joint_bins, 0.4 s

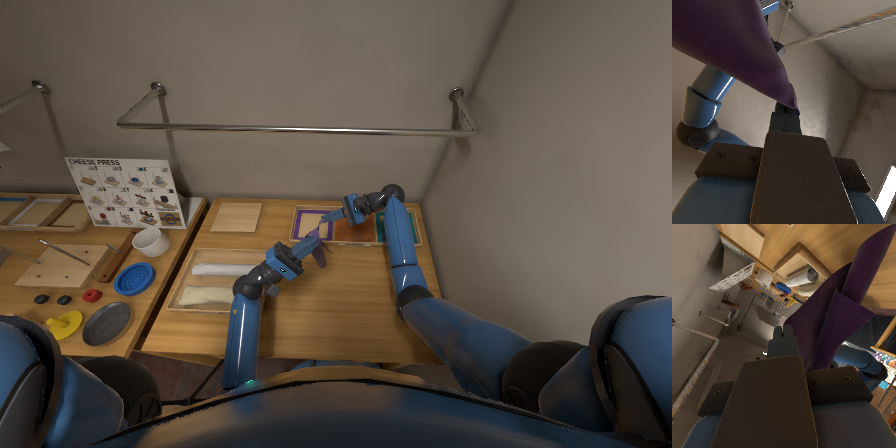R joints -3 25 83 69 -97 64, 565 17 240, -6 92 -38, -72 -30 -62, 2. L joints 3 -17 117 -68 65 -157, 419 44 336, 40 -82 41, 17 51 84, 2. Torso joints 715. Base. Camera 104 -2 832, 59 -2 -80, -3 -100 0

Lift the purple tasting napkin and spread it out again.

131 126 146 121 116 99 0 136 125 149 86 157 136 0 128 128 128 128
